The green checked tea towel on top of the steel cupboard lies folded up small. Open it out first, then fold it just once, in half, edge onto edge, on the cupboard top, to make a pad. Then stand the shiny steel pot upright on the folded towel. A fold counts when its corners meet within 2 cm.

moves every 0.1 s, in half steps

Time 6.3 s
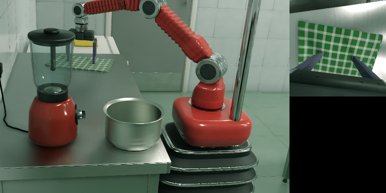C522 R425669777500600500600500491128

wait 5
R500500500
R500504500
R504504496498492500500
R513504493498480500500
R519504492500468500500
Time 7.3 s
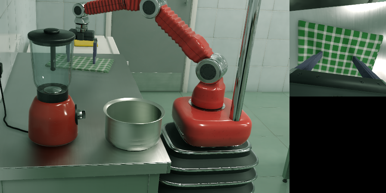C522 R426669777500600500600500496128

R521502490500462498500
R521502490500460498500
R521502490500460500500
R523504488500460500500
R523502488498460498500
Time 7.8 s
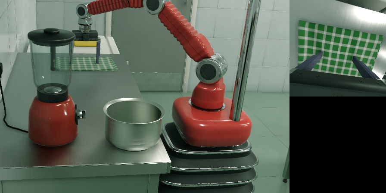C522 R430669774500600500596500528128

R523502488498460498500
R523504490500460500500
R523504490500460500500
R523502490500458500500
R523502490498458500500
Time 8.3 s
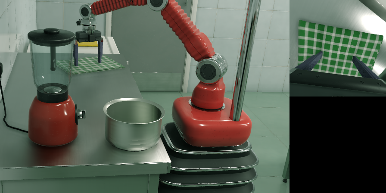C522 R435669772500600500581500559128

R523504490498460500500
R521504490500460498500
R521502490500460500500
R521502490500460500500
R523504492498460500500
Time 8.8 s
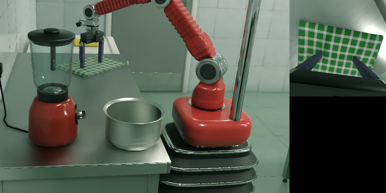C522 R440669769500600500559500581128

R523504492498458500500
R527502492500460500500
R533502491500460500500
R543502488498460500500
R549504490498460500500
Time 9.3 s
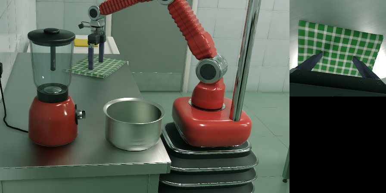C522 R447669767500600500525500597128

R549504490500460498500
R549502492500460498500
R549502492498460498500
R547502494498462500500
R541502493498466500500
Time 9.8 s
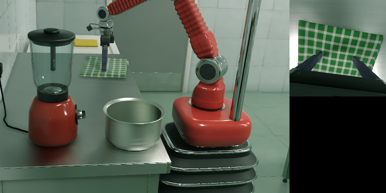C522 R457669765500600500495500600128

R528504496498478500500
R516504497500490498500
hold
hold
hold
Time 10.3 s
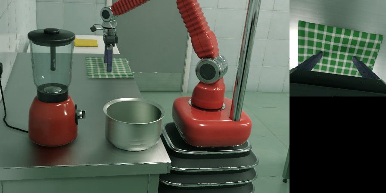C522 R462669765500600500482500598128

R502476500498500500490
R499452508498500500490
R493436540500500500460
R488442571500500498460
R484456595500500498460
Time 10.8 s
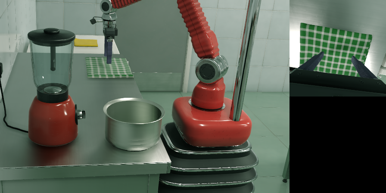C522 R461659772500600500482500598118

R483470603500500500460
R481480607500502500460
R483488603500502500460
R485516579500500500460
R492542549502500500460
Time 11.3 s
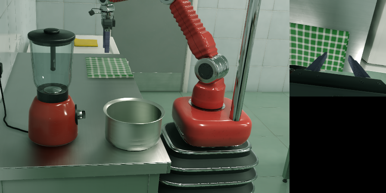C522 R456656796501600499483501598085

R496556522502500500460
R499552506502500500460
R502532500500500502468
hold
hold
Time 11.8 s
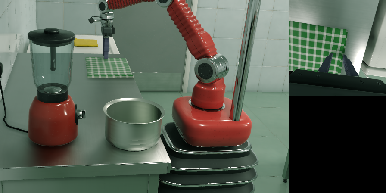C522 R456666799500600499483501598040

hold
hold
R500500502502502500500
R497502506502504500500
R497504508502506500500
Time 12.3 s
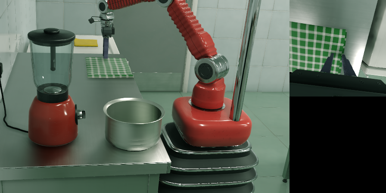C522 R456667800500600500485500599035

R497504506
R500504502
R500504500
R502504500
R500504500
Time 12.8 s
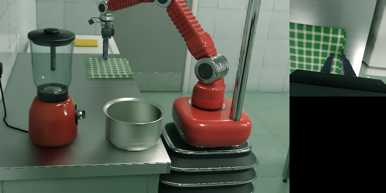C522 R456668800500600500486500599035

R500506500
R500506500
R502506500
R500498500
hold
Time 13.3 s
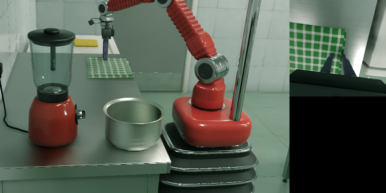C522 R455669800500600500486500599035

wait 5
R502500502
R504500502
R504500502500502500500
R502500500500502500490
R502500496500500500490
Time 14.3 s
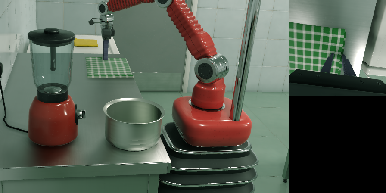C522 R456669800500600500486500599035

R503500494500500500490
R503500492
R501500492500500500490
R501500490500500500490
R501500488500500500490
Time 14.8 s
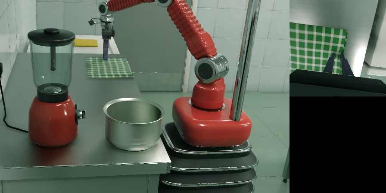C522 R456669799500600500487500599025

R503500488
R503500488
R503502490500500500490
R501502494500500500492
R502502498500500500494
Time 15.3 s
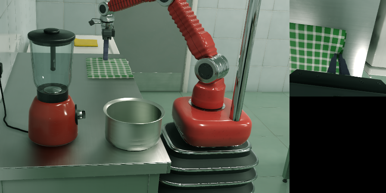C522 R456669797499600501487499599009

R502504498
hold
hold
hold
R505484490
R506462480
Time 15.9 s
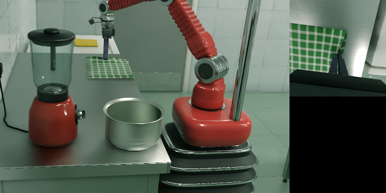C522 R457666795500600500487499599003

R506446474
R504446478
R503462486
R501484494
hold
hold
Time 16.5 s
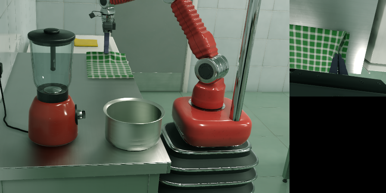C522 R457658792500600501487499599003

hold
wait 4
R503474484504498500500
R505448468510498501500
R508422451518500502500
R511414445520502502500
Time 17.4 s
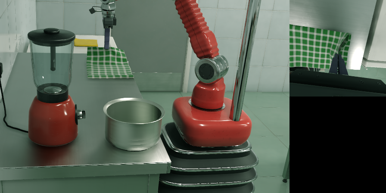C522 R458648785499600509486491599003

R511404439522500502500
R509404437522500502500
R510408435522500502500
R512410431522500504500
R514414427522500504500
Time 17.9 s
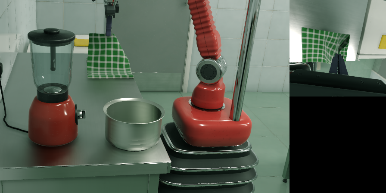C522 R461627770496596526487474596003

R513416423522500504500
R511422421524500502500
R515424419524500502500
R517430415524500504500
R520440409522500504500
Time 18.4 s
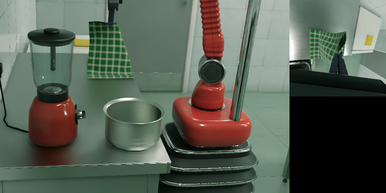C522 R465606748492588547488452587003

R524454402520500502500
R529466398518500502500
R537478399516500501500
R543488399514500501500
R553502402
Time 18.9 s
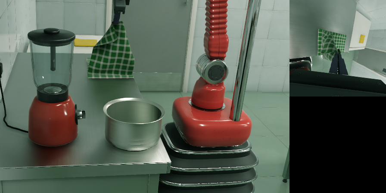C522 R473600722490579560490439579003

R562516405500500500500
R570526412494500497500
R573534416492500497500
R577546426490500497500
R582556435486500497500
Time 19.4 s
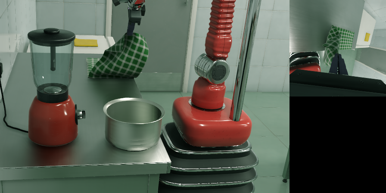C522 R489607703490581558489441580003

R583566447484502497500
R582574453482502494500
R576582460480500494500
R567588464480500494500
R557598471480500496500
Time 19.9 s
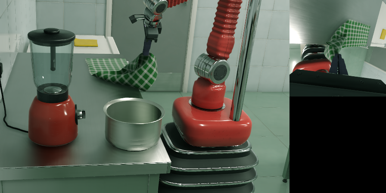C522 R509629691493589545488454588003

R543604472482502496500
R527604468480502496500
R510598455480500496500
R484570434484500497500
R459538416
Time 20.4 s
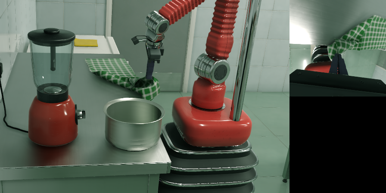C522 R513651682495594533487466593003

R438512404494500499500
R434502406494500499500
R428498407492500499500
R425500411
R427506417492498499500
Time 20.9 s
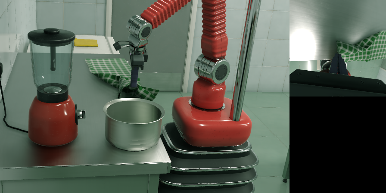C522 R496653659496595530487470595003

R432516426492500499500
R445530443488500501500
R459546458486500501500
R472550474484500499500
R479548482486500499500
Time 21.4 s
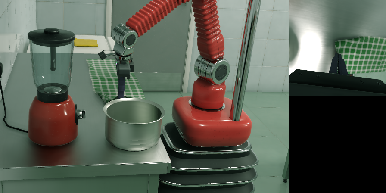C522 R483663644498598519487481597003

R489528491
R498510496
hold
hold
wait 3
R500498496498500500521
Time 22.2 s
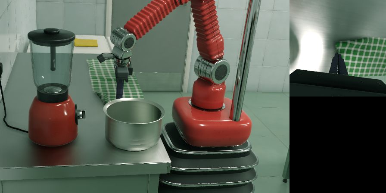C522 R482666644498599517487483598003

R501496490498500500540
R503494486500500500540
R503494486500500500538
R503492486
R501486488500500500500
